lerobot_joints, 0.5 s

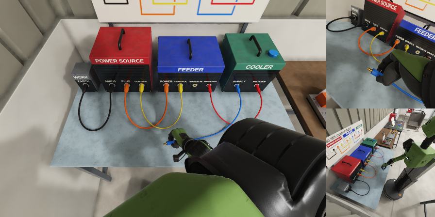R joints -36 16 116 -36 38, 305 -220 62, 16 19 -97, 94 -34 9, 9, tips 15 35 124, 23 58 125, 6 59 124, -10 43 56. Torso joints 909. Base. Head -33 58. Camera 108 -38 800, 44 -29 -85, -55 -84 0
{"j1.pos": -36.3, "j2.pos": 15.8, "j3.pos": 115.9, "j4.pos": -36.2, "j5.pos": 38.3, "grip.pos": 9, "thumb_x.pos": 14.5, "thumb_y.pos": 34.7, "thumb_z.pos": 123.7, "index_x.pos": 23.1, "index_y.pos": 57.8, "index_z.pos": 125.5, "middle_x.pos": 6.1, "middle_y.pos": 59.2, "middle_z.pos": 124.5, "ring_x.pos": -9.9, "ring_y.pos": 42.7, "ring_z.pos": 55.6, "t1.pos": 909.0, "forward.pos": 0.0, "left.pos": 0.0, "turn_left.pos": 0.0, "pan.pos": -33.0, "tilt.pos": 58.0}

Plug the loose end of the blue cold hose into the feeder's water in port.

{"j1.pos": -36.4, "j2.pos": 15.7, "j3.pos": 116.0, "j4.pos": -36.2, "j5.pos": 38.2, "grip.pos": 0, "thumb_x.pos": 19.0, "thumb_y.pos": 59.7, "thumb_z.pos": 113.7, "index_x.pos": 20.6, "index_y.pos": 42.8, "index_z.pos": 119.5, "middle_x.pos": 5.4, "middle_y.pos": 47.6, "middle_z.pos": 118.7, "ring_x.pos": -9.9, "ring_y.pos": 42.8, "ring_z.pos": 55.6, "t1.pos": 909.0, "forward.pos": 0.0, "left.pos": 0.0, "turn_left.pos": 0.0, "pan.pos": -33.0, "tilt.pos": 58.0}
